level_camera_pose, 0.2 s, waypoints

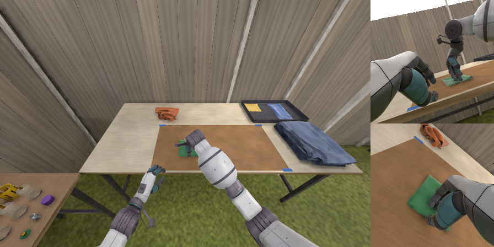R 25 725 506, 1 99 -14, -7 14 99, 22, tips 21 37 153, 30 79 155, 6 79 155. L -131 680 322, 39 65 65, 1 70 -71, 22, tips 21 -37 153, 30 -79 154, 6 -79 155. Base. Head 0 42. Camera 1550, 0 67 74, 100 0 0
R506681377501599486493514599022t500500500i500500500m500500500 L467670330539565565501570429022t500500500i500500500m500500500 B500500500 E500500

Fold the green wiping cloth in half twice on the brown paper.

R506682373501599486493514599022i500501500
